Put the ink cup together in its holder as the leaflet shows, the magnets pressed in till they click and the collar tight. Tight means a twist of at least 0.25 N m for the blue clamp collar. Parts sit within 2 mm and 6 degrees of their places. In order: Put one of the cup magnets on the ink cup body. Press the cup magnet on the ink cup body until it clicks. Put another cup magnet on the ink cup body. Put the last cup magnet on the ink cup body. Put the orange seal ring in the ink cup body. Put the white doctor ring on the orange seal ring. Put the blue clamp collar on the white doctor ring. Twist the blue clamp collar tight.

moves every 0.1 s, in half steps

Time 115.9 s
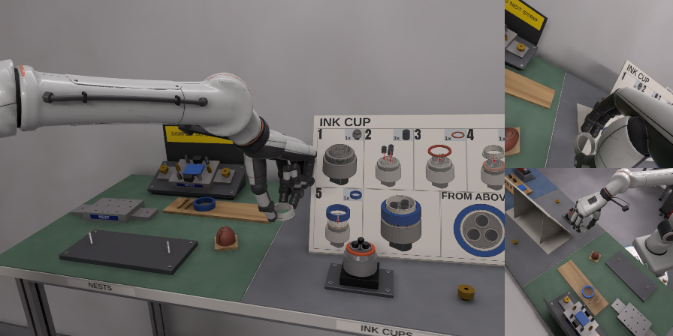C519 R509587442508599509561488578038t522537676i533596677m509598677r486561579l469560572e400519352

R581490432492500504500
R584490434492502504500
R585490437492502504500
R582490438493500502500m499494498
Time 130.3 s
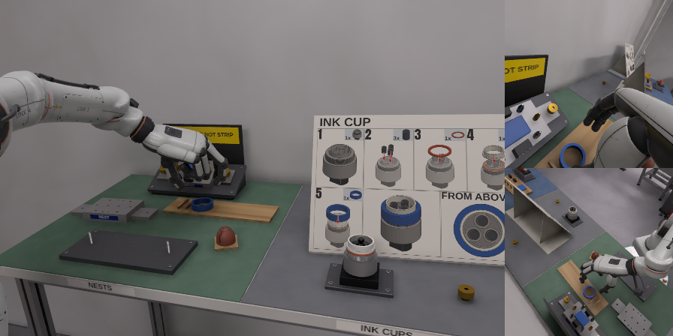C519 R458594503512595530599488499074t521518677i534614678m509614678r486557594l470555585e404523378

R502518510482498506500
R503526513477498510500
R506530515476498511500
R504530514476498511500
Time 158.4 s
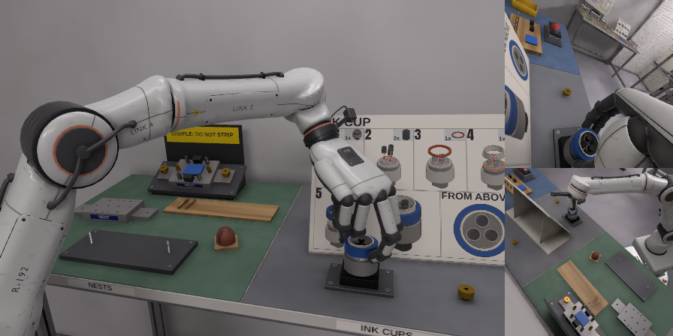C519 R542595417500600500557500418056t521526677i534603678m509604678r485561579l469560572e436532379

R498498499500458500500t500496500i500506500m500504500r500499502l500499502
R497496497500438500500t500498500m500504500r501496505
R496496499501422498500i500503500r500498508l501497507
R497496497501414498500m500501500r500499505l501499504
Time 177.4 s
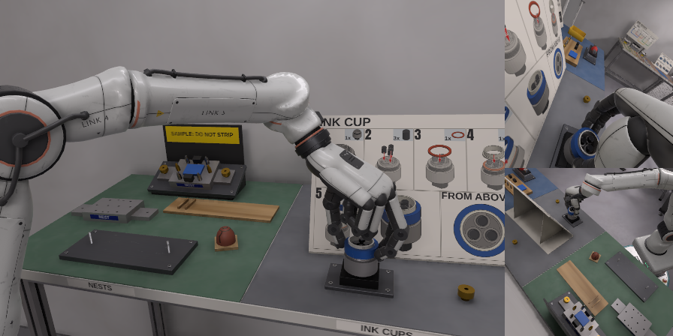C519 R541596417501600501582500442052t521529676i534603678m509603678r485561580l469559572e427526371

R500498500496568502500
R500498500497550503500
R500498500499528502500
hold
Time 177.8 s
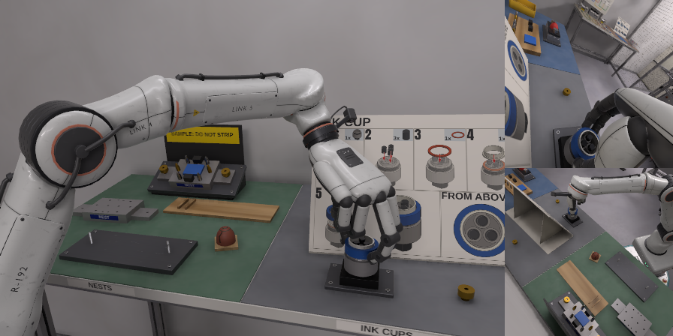C519 R542596417501600501555500416052t521529676i534603678m509603678r485561580l469559572e437532379

hold
Rt501512498i499494499m500494498
R498498499499498502500t500505499i500498499m500498499
R498498499500494500500t500499500i500501500m500501500
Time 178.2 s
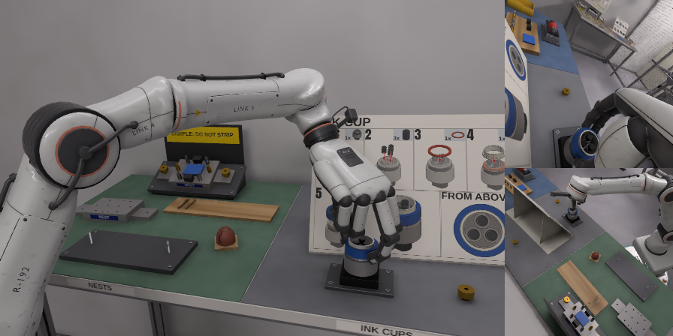C519 R542596417500600500554500416053t521529676i534603678m509604678r485561580l469559572e437532380

R498498499500490500500t500499500i500501500m500501500
R498498499500476500500t500499500i500502500m500502500
R498498499500458500500t500498500i500502500m500502500
R497496497500438500500t500496500i500504500m500504500
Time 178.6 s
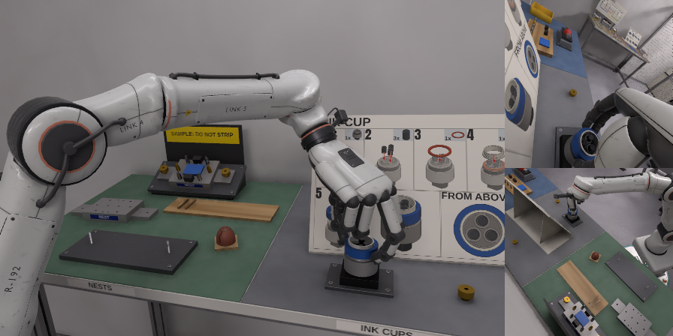C519 R542596417499600499569500427058t521527676i534605678m509606678r485561580l469559572e433529376

R497496497501422498500t500497500i500504500r500500501l500500501
R497496497501416498500t500499500i500502500r500498506l500499502
R496496499503414497500r501498505l500497507
R497496497504422498500r501496506l500498504
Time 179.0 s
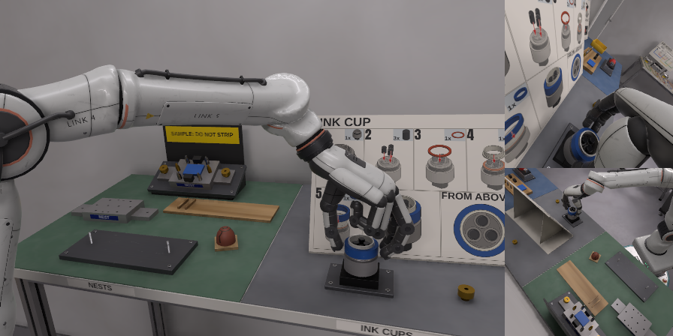C519 R541596417499600498598501481063t521524676i534609678m509609678r486559585l468557576e421523365

R497496497504432498500r501499507l501498507
R497496497504442498500m500499500r500500506l502499506
R498498496504450498500r499501505
R499496494503454497500r499500503l501500502
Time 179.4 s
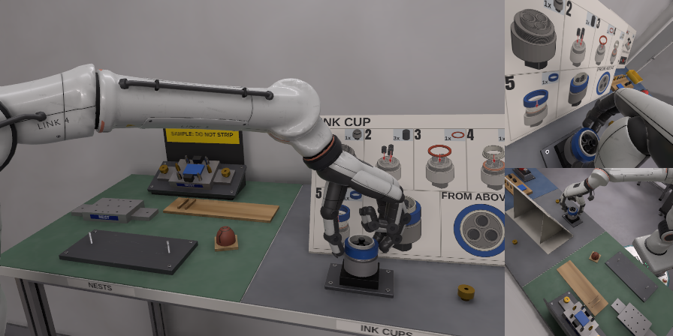C519 R541596417499600499597501522063t521524676i534609678m509609678r486557592l470555583e418521360

R500498497501454498500l500500501
R498498499503456500500
R498498499503456503500
R500498497502454501500
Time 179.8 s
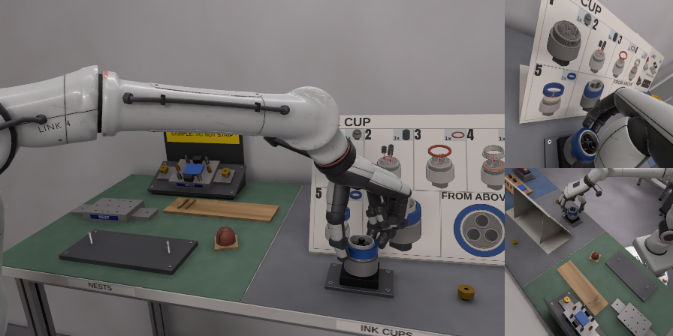C519 R541596417500600499582500557063t521524676i534609678m509608678r486557594l470556584e420522359

R500498497502450501500
R498500499502448501500
R500498497502446501500
R500498497502442501500
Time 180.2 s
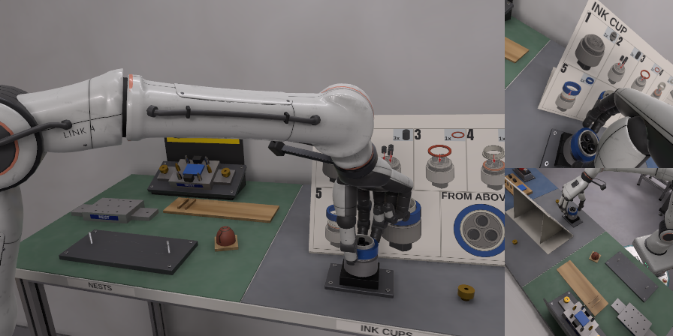C519 R541595417501600499554500584063t521524676i534609678m509608678r486557594l470556584e428524359

R498498499502438504500
R498500499502434504500
R498500499500430503500
R500500497500428503500
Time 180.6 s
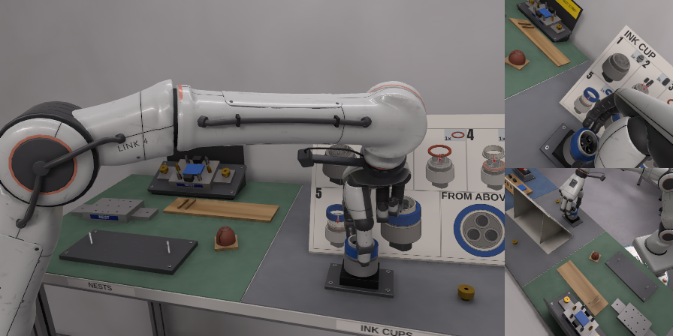C519 R541595417501600500513500599063t521524676i534609678m509608678r486557594l470556584e442530361

R500500497499430504500
R498500499499446504500
R497500500499462504500
R497500500499480504500
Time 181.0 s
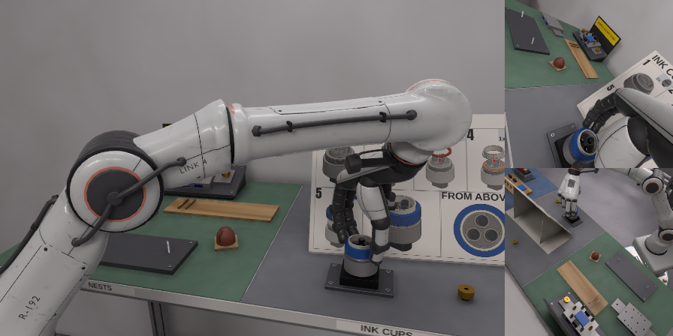C519 R541595417501600500465500594063t521524676i534609678m509608678r486557594l470556584e457541364

R498500499
hold
hold
Rt500503500i500497500m500497500
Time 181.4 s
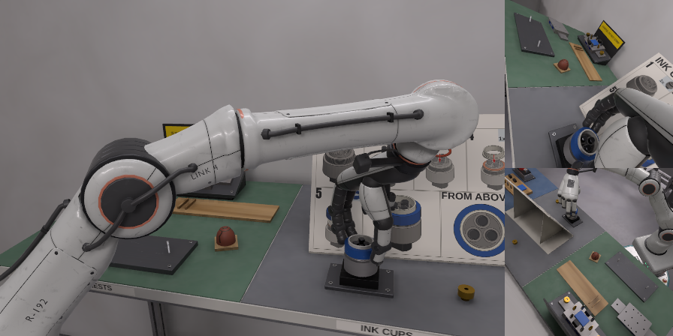C519 R541595417500600500463500593063t521524676i534609678m509608678r486557594l470556584e459542365

R497498500500504500500t500505500i500495500m500494500
R497498500500508500500i500495500
R497498497500516500500t500504500i500495500m500495500
R497498497501532498500t501505500i500498500m500497499
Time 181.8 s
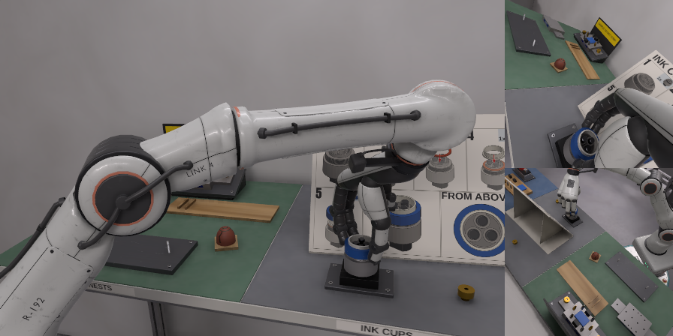C519 R541596417499600500469500595054t521528677i534603678m509604679r486557594l470556584e457541364

R498496499501548498500t502516497i499493498m499492497r500500496l501501497
R498498499501564498500t503526494i498488497m499487495l501501496
R497498500500572497500t502523495i499489498m499488496r500500496
R496496499501574496500i499488498m500487497r500500496l501501497
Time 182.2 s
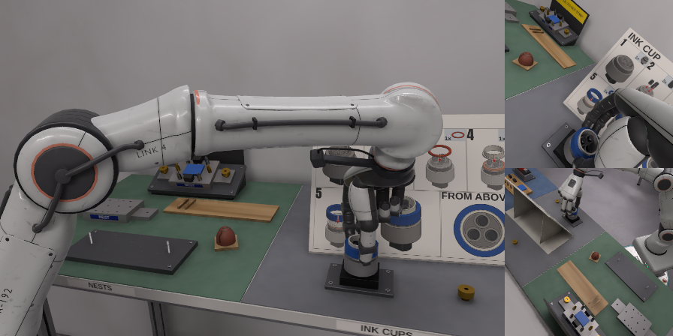C519 R541596417498600499512501599051t521530676i534603678m508603678r486557590l470556581e443531361

R497496500501572496500t501521496i499489498m500488497r500501496l501501497
R497496500501570496500t501520496r500501496l500501497
R497496500501564496500t501518496i498491498m500489497r500501496l500501497
R497496500501558496500t501517497i499492499m500490498r500501496l500501497
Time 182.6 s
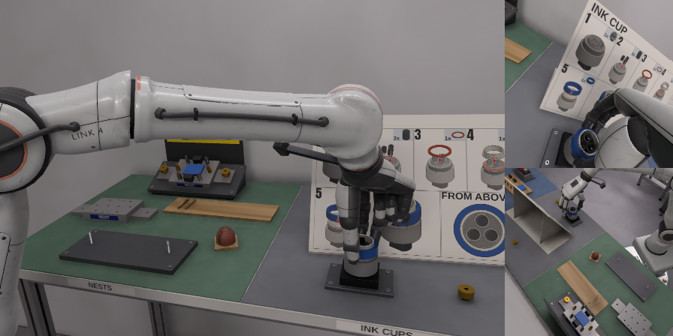C519 R541596417498600500560501580051t521530676i534602678m509603678r486558585l470558576e427524359

R497496500500554497500t502516497m500491498r500501496l500501497
R497496500498550496500l500501497
R499498502498548496500t502514498i499493499r499502498
R499498502500548497500t501514498m500492498r499502498
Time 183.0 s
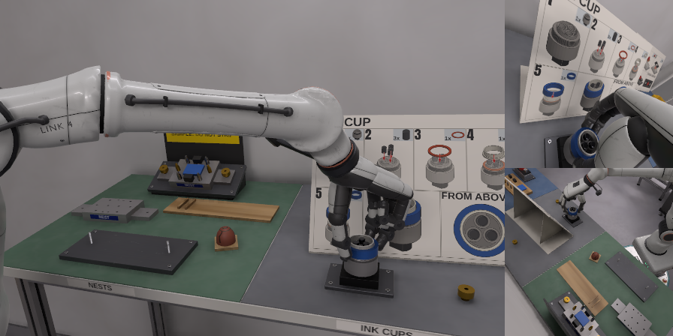C519 R541596417499600500586500551051t521529676i534602678m509603678r486559581l469559573e420522359

R497498500498548499500t501513498
R497498500498550499500i499494499r500501499
R499498502498552499500t501512498
R499498502498558499500m499493498
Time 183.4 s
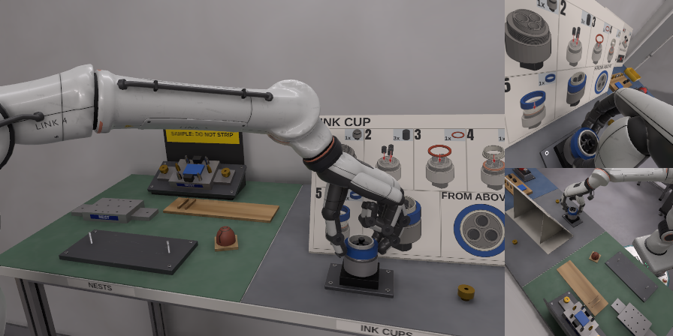C519 R541596417499600501599500514052t521529677i534602678m509603678r486561580l469560572e417521361

R499498502498566499500i499495499
R500498500497580500500
R502498501497590500500
R502498501497592500500
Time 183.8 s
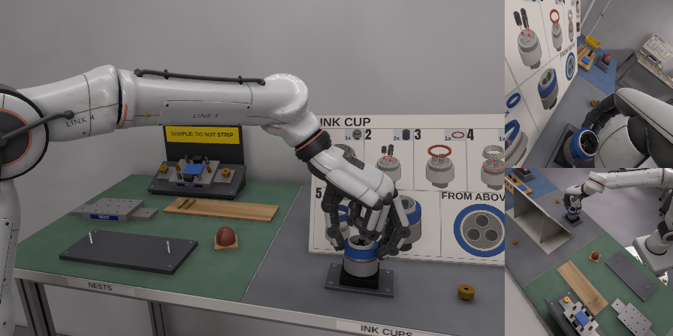C519 R541596417500600502590501457052t521529677i534602678m508603678r486561580l469559572e424524368

R500498500497584500500
R500498500496568502500
R500498500496550502500
R500498500499528502500
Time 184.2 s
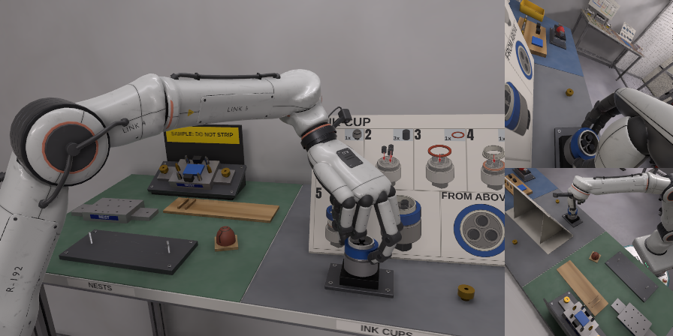C519 R542596417501600500557500418052t520529676i534602678m508603678r486561580l469559572e436531379

R500498500499510502500
hold
hold
R498498499500498500500t502510498m500494498
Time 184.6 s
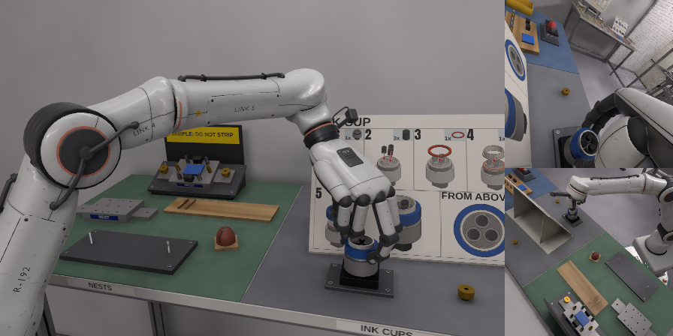C519 R542596417500600500553500415052t520529676i534602678m508603678r486561580l469559572e437532380

Rt501504500i500498500m500498500
R498498499500496500500t500499500i500501500m500501500
R498498499500490500500
R498498499500474500500t500499500i500502500m500502500
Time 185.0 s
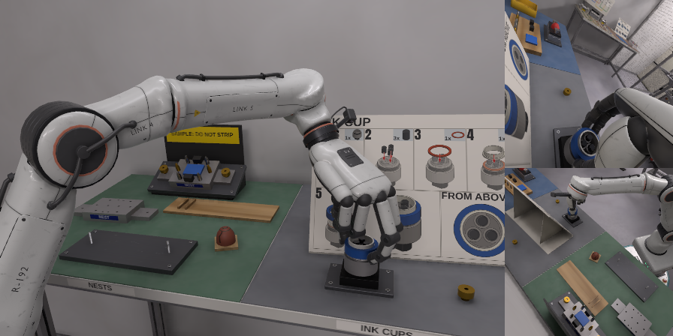C519 R542596417500600500557500418055t520527677i534603678m508604678r486561580l469559572e436532379

R498498499500458500500t500498500i500503500m500502500
R497496497500438500500t500496500i500505500m500505500r500499501l500499501
R497496497501422498500r500498506l501497504
R497496497501414498500t501499500r500498505l502496506
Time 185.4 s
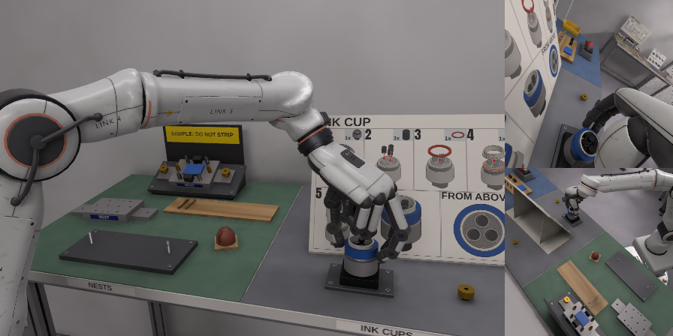C519 R542596417499600499587500450063t520524677i534608678m508609679r486559582l469558574e427525370

R496496499501414498500m501500499r500498509l501498507
R497496497504422498500
R497496497504432498500r500499506l500500502
R498496496504442498500l501500502
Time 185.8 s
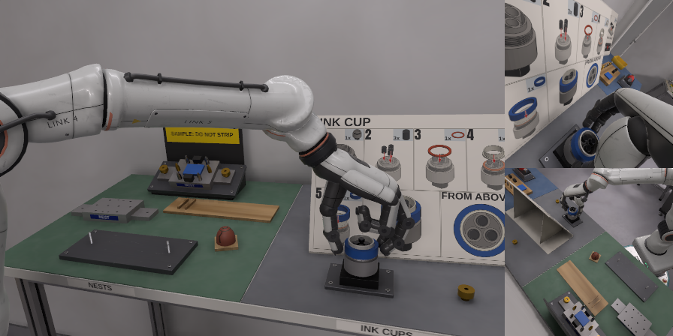C519 R541596417499600498600501507063t521524677i534609678m509609678r486557591l469556581e419522362

R498498496504448498500r500500503l501500503
R498496496504454498500
R500498497503456500500l500500502
R500498497503456500500
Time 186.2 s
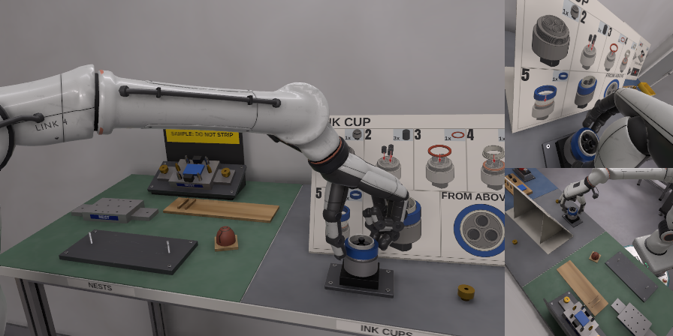C519 R541596417500600499590501543063t521524677i534609678m509609678r486557594l470556584e419521359

R498498499503456500500
R498498499503454500500
R500498497502452501500
R500500497502448501500
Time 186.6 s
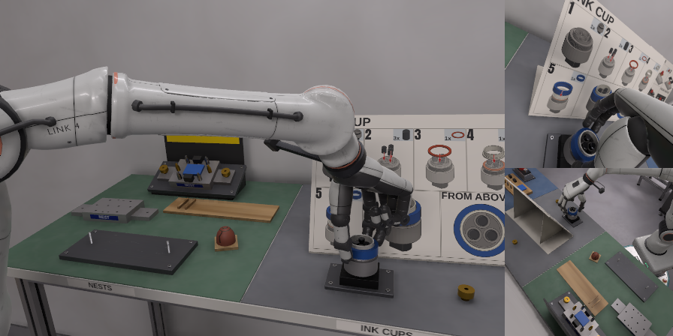C519 R541596417501600499569500572063t521524677i534609678m509609678r486557594l470556584e423523359

R500498497502446501500
R500498497500442503500
R498498499500438503500
R498500499500434503500
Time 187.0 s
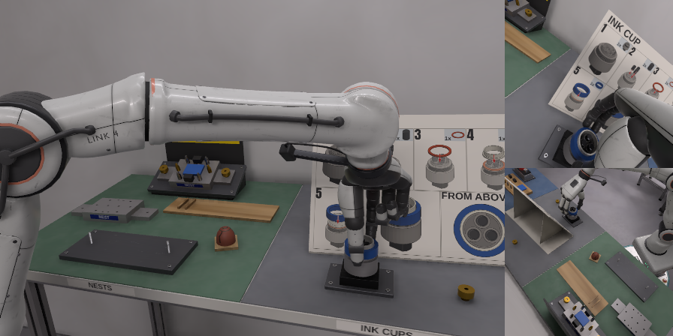C519 R541595417501600499532500595063t521524677i534609678m509609678r486557594l470556584e434526360

R498500499500430503500
R500500497502430504500
R500500497501432506500
R500500497499444504500
